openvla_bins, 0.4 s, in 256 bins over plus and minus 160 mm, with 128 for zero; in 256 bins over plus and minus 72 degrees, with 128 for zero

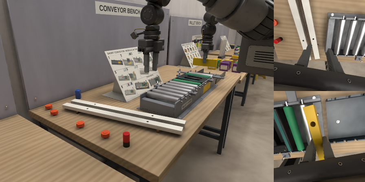R 479 -213 1327, 0 95 32, 50 -28 82, 18. L 58 -94 790, -1 94 33, 72 -22 65, 39. Base. Camera 1214, 1 -95 -33

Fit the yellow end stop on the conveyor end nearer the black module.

125 140 138 127 134 130 0 128 128 128 128 128 128 90 128 128 128
